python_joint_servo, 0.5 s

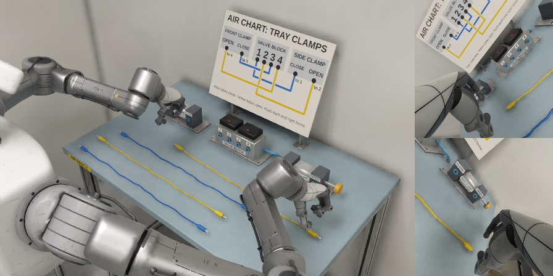R joints 36 62 -51 110 26 -77 54, 651 -399 61, -2 -32 -95, 100 -6 0, 19, tips 16 25 122, 18 74 123, 6 47 81, -11 43 72. L joints 63 48 -70 113 35 -90 70, 672 170 126, 0 27 -96, -100 4 1, 18, tips 15 -25 122, 18 -72 124, 7 -47 80, -11 -43 71. Torso joints 768. Base. Camera -166 -793 1021, 57 55 -61, 67 -74 -3
right.servo_j([0.635, 1.089, -0.893, 1.924, 0.448, -1.342, 0.947])
right.gripper.move(0.019)
right.move_thumb(0.016, 0.025, 0.122)
right.move_index(0.018, 0.074, 0.123)
right.move_middle(0.006, 0.047, 0.081)
right.move_ring(-0.011, 0.043, 0.072)
left.servo_j([1.094, 0.829, -1.218, 1.968, 0.609, -1.566, 1.216])
left.gripper.move(0.018)
left.move_thumb(0.015, -0.025, 0.122)
left.move_index(0.018, -0.072, 0.124)
left.move_middle(0.007, -0.047, 0.080)
left.move_ring(-0.011, -0.043, 0.071)
torso.move(0.768)
base.move(0.000, 0.000, 0.000)

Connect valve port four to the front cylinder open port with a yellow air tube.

right.servo_j([0.620, 1.063, -0.907, 1.884, 0.414, -1.310, 0.950])
right.gripper.move(0.011)
right.move_thumb(0.016, 0.030, 0.121)
right.move_index(0.018, 0.069, 0.123)
left.servo_j([1.043, 0.711, -1.334, 1.789, 0.470, -1.477, 1.229])
left.gripper.move(0.009)
left.move_thumb(0.017, -0.033, 0.122)
left.move_index(0.018, -0.066, 0.123)
